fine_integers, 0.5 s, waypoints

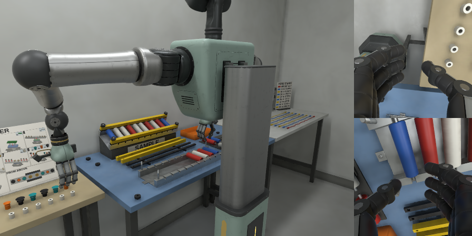R 368 -365 118, 0 1 -100, 18 98 1, 34, tips 0 -26 145, 23 25 147, 0 25 147, -23 24 147. L 366 471 130, -6 -1 -100, 100 0 -6, 24, tips 0 22 145, 23 -20 147, 0 -20 147, -23 -20 147. Base. Camera -538 745 579, 70 -67 -23, -69 -73 0
36820,-36488,11789,2894,31270,116,3364,0,-2618,14502,2303,2460,14667,0,2516,14688,-2303,2422,14715,36607,47145,13000,-21920,-21949,739,2383,0,2157,14471,2303,-1996,14651,0,-1996,14651,-2303,-1996,14651,0,0,0

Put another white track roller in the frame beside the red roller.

34268,-56079,11798,1608,31272,1945,3332,0,-2621,14510,2303,2461,14720,0,2529,14693,-2303,2350,14687,36603,47121,12995,-21916,-21942,736,2452,0,2200,14483,2303,-2031,14661,0,-2031,14661,-2303,-2031,14661,-1,-7,-2
